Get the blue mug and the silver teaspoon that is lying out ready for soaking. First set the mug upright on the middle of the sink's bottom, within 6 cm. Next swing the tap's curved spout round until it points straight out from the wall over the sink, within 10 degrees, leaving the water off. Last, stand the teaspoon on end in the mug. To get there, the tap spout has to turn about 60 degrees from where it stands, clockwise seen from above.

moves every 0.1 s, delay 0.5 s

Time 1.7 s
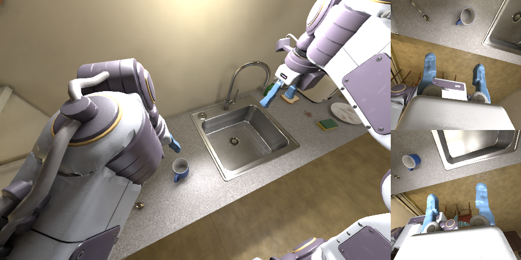C557 R555565316499600499592501540072e557530248 L478573278500600500592500539072e469533211

R494507498501499501468 L493508498499497499460
R487515497501497502500 L485518496498493497460
R477528495502495504500 L472532493497487495460
R469537494503494505500 L462542491496483493460
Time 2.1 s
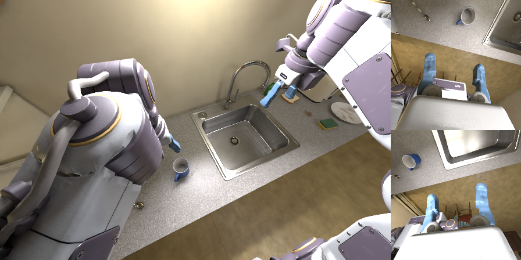C557 R555566315499600499592501540072e557530249 L478573278500600500592500539072e469533212

R463545492504492506500 L455549489496480493463
R459548490505492507500 L452552487496478492500
R457549489505491507500 L451554485495478492500
R456549488506491508500 L450554484495477492500
R457550488505491508500 L450555484495477492500
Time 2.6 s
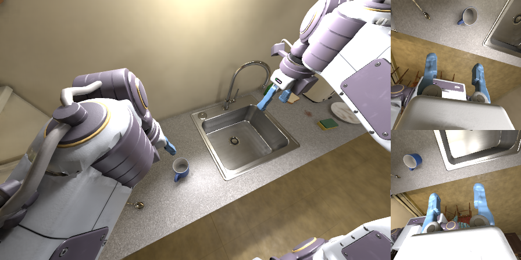C557 R552569315498600500591502541060e559529247 L475577277503600499590498544064e465533211

R458551489505491508500 L450555484495477492500
R458553489505491508500 L450557484495477492500
R457553490505491508500 L450558484495477492500
R456553489505491508500 L449558484495477492500
